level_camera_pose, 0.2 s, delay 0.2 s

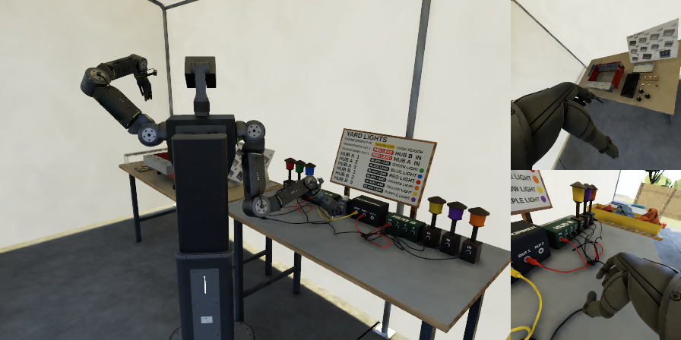R 379 652 1491, 37 87 33, 66 0 -75, 15, tips 14 20 90, 14 59 91, 5 37 62, -8 34 56, -18 33 50. L -554 141 1799, 0 100 0, 8 0 -100, 81, tips 13 10 103, 18 -89 104, 3 -90 105, -11 -90 102, -24 -88 86. Base. Camera 1570, 0 28 96, 100 0 0
R595663623537587533566500425015t500500500i500500500m500500500r500500500l500500500 L361535700500600500508500400081t500500500i500500500m500500500r500500500l500500500 B500500500

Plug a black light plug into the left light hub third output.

Rt500499500l500501500 B463474502
